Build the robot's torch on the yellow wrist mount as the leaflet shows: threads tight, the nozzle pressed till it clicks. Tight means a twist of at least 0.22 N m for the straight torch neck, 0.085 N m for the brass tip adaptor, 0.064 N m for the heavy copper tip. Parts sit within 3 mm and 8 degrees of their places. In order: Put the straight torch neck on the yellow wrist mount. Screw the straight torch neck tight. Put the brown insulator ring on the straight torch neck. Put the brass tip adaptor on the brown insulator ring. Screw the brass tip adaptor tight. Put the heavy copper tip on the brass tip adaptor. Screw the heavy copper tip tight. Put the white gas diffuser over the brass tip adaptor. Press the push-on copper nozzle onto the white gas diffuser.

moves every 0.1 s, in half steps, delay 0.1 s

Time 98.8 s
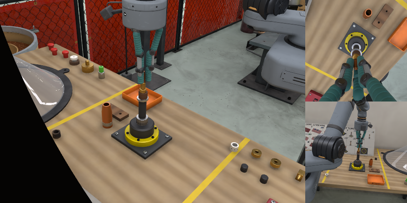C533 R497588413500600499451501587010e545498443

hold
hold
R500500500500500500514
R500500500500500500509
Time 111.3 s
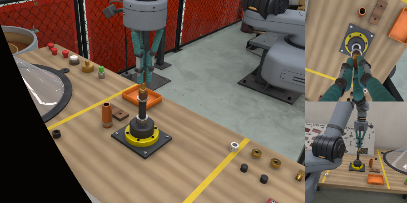C533 R497589413499600499459501591010e545497443

R500500500500510500500
hold
hold
R500500500501502498518
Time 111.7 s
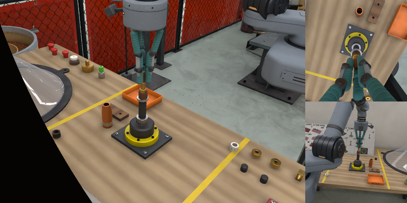C533 R497589413499600499465500594010e546497443

hold
R498500499500500500500
R500500500
hold
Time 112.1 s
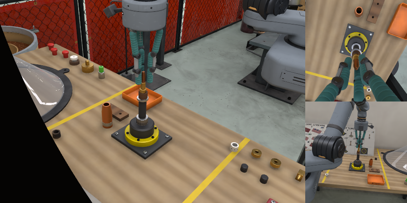C533 R497589413500600499466500594023e545498443

hold
hold
hold
R500478500500494500509
R504456499498488501500
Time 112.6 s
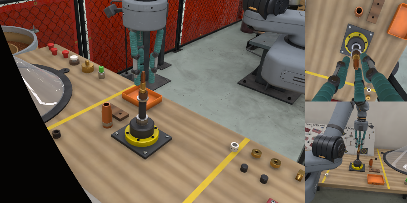C533 R497588413500600499466501594028e545498443

R529450494492480512500
R559460490487472523500
R591480488484464526500
R608504486485458523500
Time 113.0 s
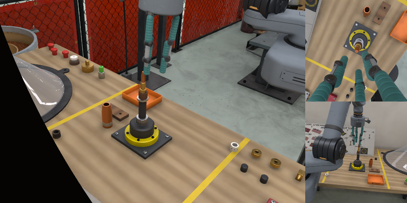C533 R505579411489599492450501586037e556490449

R611524485494452515500
R609536484501450504500
R607546484504448499500
R606554486504446499500
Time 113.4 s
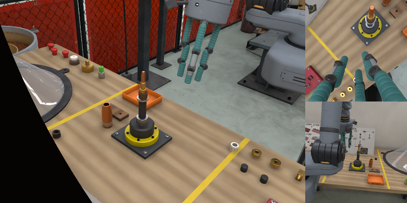C533 R529584408483597483423498563037e574483458

R602562488504446501500
R595568489504448501500e513510477
R587578488504448501500e505518462
R578588492504450499500e497528447
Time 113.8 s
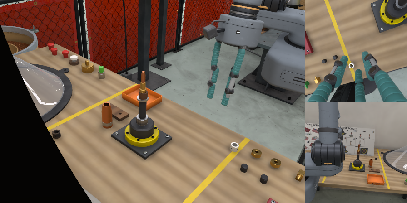C533 R550598405488597480404494529037e579483456

R564594494514456494500
R549594498526462489500
R530586496528468490500
R517576499524476490500
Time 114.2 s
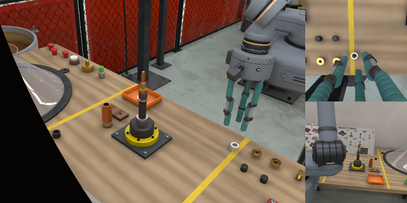C533 R563618404497600491400497497037e576491439

R510558503514484496500
R503542503504490499500
R500522500
hold
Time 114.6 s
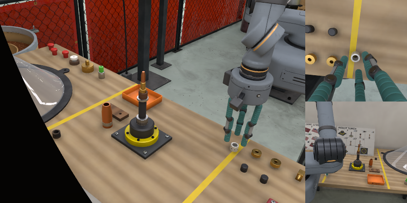C533 R564630404501600500401501486037e572501425

hold
hold
R502514499
R503530497499500502500
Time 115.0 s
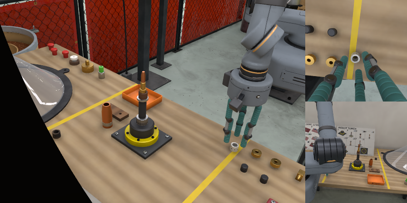C533 R564630404500600500401500486037e572501425

R501534496
R501526498
R500514500
hold
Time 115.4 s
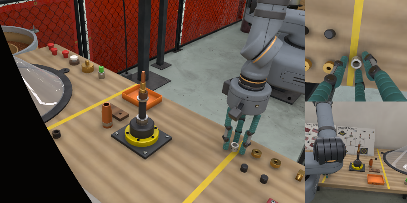C533 R565636403500600500401500486037e571506421

hold
R500500500500500500463
hold
hold
hold
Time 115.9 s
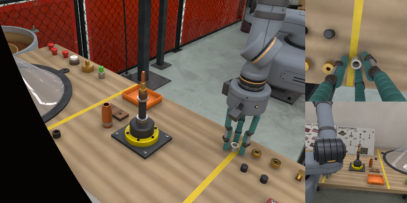C533 R565636403500600500401500486032e571506421

hold
hold
hold
hold
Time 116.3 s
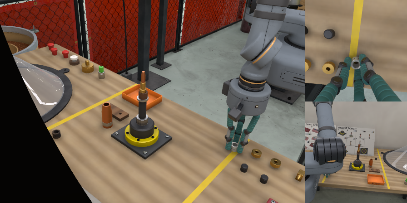C533 R565636403500600500401500486021e571506421

hold
hold
R496478501498500501500
R489456501
R470438504493500504500
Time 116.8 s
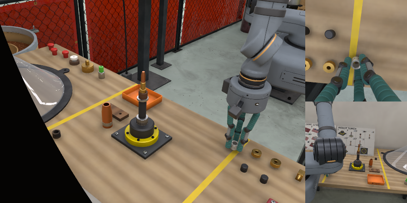C533 R564633403499600498401499486021e571505422

R448428505488500507500
R431420509488500507500
R422418510492500506500
R416418508
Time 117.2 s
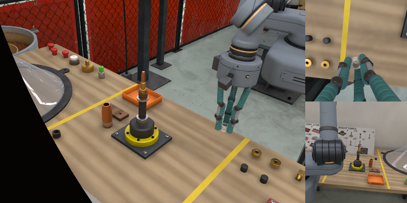C533 R552617405495599490401493486021e571494436

R414420510501502504500
R411422511
R409422511503500505500
R407424510
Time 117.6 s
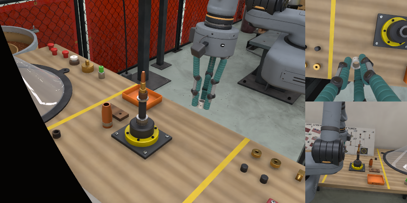C533 R534600407493599490401491487021e568488448

R407426510503500503500
R407430512504500501500
R407434512507500498500
R414444510509500492500
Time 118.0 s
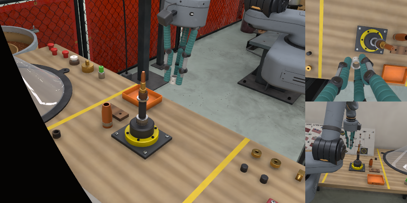C533 R514584410492599492401491487021e563487451

R422456508512500489500
R438480506509500490500
R453504505506500495500
R474526503502500499500
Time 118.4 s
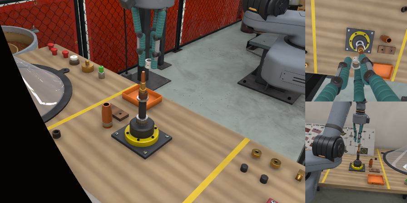C533 R499577412499600498401499486021e551492445

R491540502502500501500
R498544499
R501538498
R501522498
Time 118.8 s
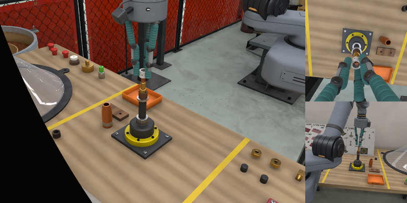C533 R497585413500600500401500486021e546496442

hold
hold
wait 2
R502500501
R502502501
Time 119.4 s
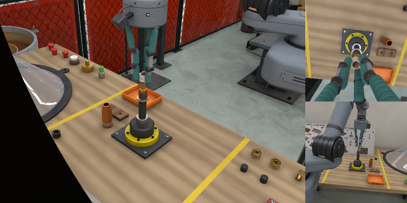C533 R497586413499600499401499486021e546497442

R499506502
R499510502
R499512502
R499512502
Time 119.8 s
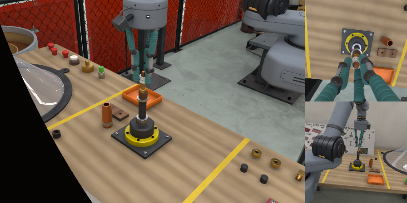C533 R497588413500600499401500486021e546497443

R499514502
R500500500
hold
hold
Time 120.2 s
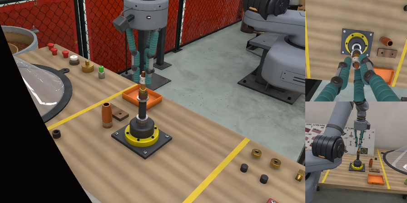C533 R497588413499600499401499486021e546497442

hold
hold
hold
R498500501
R495502503502500501500
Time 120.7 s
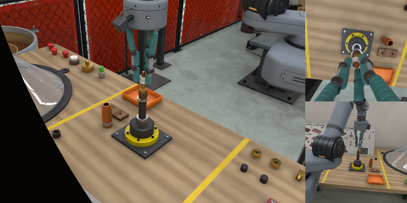C533 R497588413500600499401499486021e546497443

hold
R498504499
R500508500
R500510500
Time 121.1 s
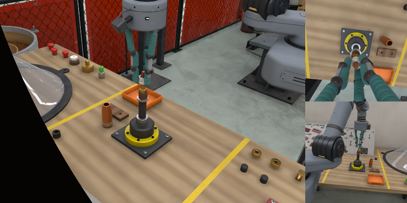C533 R497589413499600500401500486021e545497442

R500512500
R499512502
R499512502
R499510502
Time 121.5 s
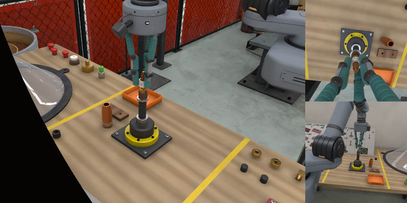C533 R497591413499600500401499486021e545498442

R500512500
R500510500
hold
hold
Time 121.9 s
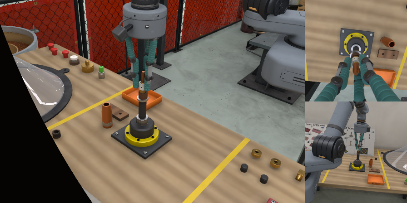C533 R497593413499600500401499486021e544499442

R500502500500500500516
hold
hold
hold
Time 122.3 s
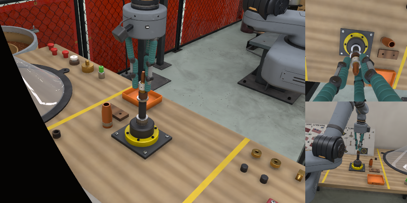C533 R497593413499600500401499486028e544499442

hold
hold
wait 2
R500476500500500500508
R498452501499500502500
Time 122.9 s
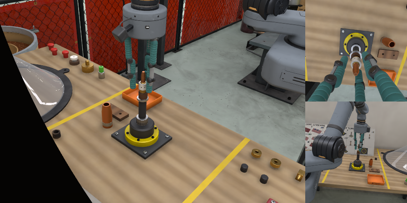C533 R497593413499600500401499486037e544499442

R491426503495500511500
R479422508487500521500
R449464523481500536500
R418518536479500548500
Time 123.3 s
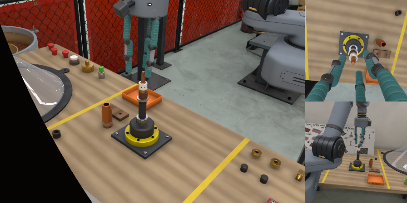C533 R495580414491599496401490487045e551493447

R413560541485502535500e495518546
R422580537495502515500e456542516
R434594533510500486500e414568481
R446598528519500464500
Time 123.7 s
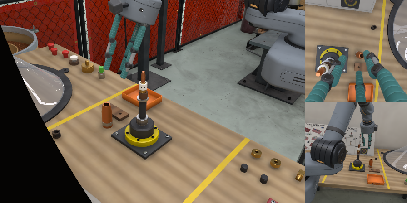C533 R478589422468594487406467489045e550495455

R463592520519500458500
R477582514515500463500
R491562510509500478500
R497546503
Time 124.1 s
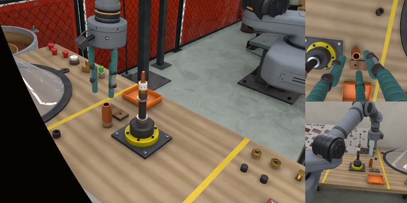C533 R470608427496600499401496487045e526516446

R499526502502500501500
hold
hold
hold
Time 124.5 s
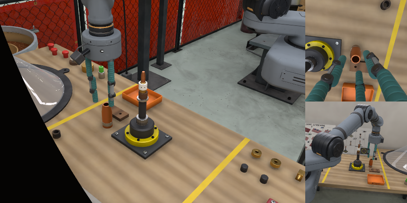C533 R469614428500600501401500487045e523522444

R501514498
R502530499498500499500
R502546499
R500552500
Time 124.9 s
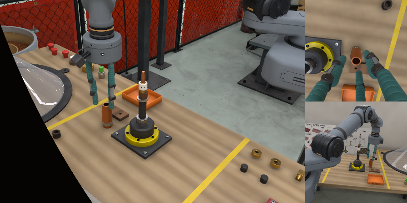C533 R470617427500600500401500486045e522523444

R500550500
R500542500499500502500
R500532500
R500524500
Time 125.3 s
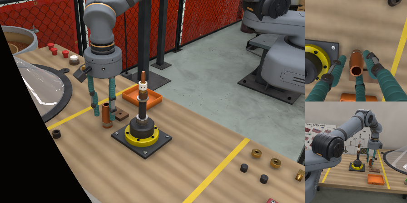C533 R470628427500600500401500486045e521529443

hold
R498504499
hold
R500500500500500500460
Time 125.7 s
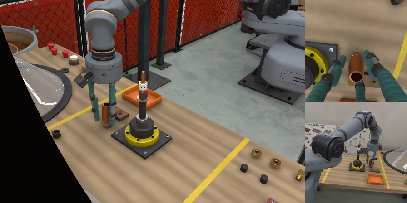C533 R470631427499600500401499487045e520530443

R500500500500500500460
R500500500500500500460
R500500500500500500460
hold
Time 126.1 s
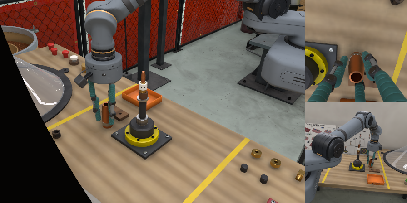C533 R470631427499600500401499487033e520531443

hold
hold
hold
R500476500499500504500
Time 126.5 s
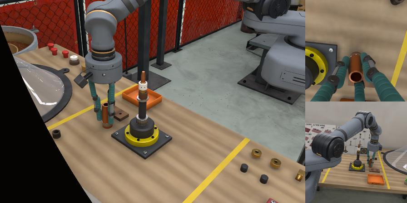C533 R470631427499600500401499487030e520531443

R502450499497500510500
R508428494490500526500
R514416489485500544500
R525400487483500543500
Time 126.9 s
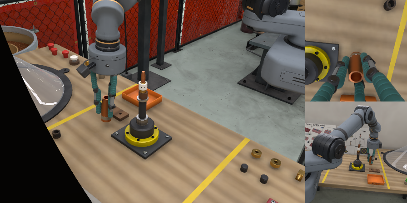C533 R470622426489599497402489487030e526520447

R537390482486498527500e594416542
R543388475492498512500e578430525
R545388474496498501500
R548390472498498493500
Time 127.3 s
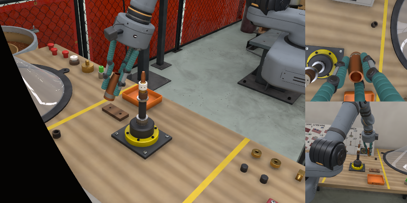C533 R477599423466593487407464489030e547500455

R552392472502498488500
R554404472509498476500
R554422474518498460500e476492441
R547450474521498456500e456508422
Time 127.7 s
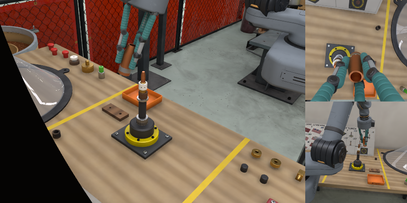C533 R488577417474596487405472487030e556490455

R538490476517498465500e461516434
R529522486513500479500
R516538496
R504542499
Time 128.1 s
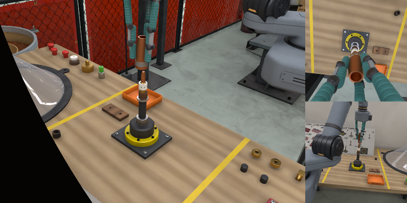C533 R496573413498600499401498485030e549492443

R500540500
R498528499
R500512500
hold
